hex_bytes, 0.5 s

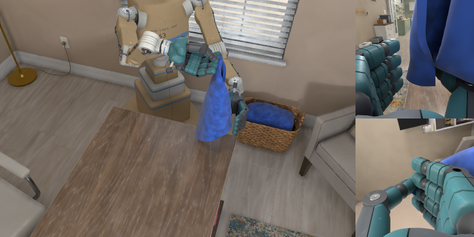R 139 822 1070, 95 11 -29, -4 97 24, 0, tips 0 -11 178, 43 5 183, 14 5 183, -14 5 183, -43 5 183. L 234 1154 1045, -25 -2 -97, -97 0 25, 51, tips 0 40 180, 43 -37 184, 14 -37 184, -14 -37 184, -43 -37 184. Camera 2145, 0 73 68, 100 0 0

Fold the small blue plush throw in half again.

801801803800800800FFC8008008008008008008008008008008008008008008007F669679981F809804AB5800800800800800800800800800800800800800800800
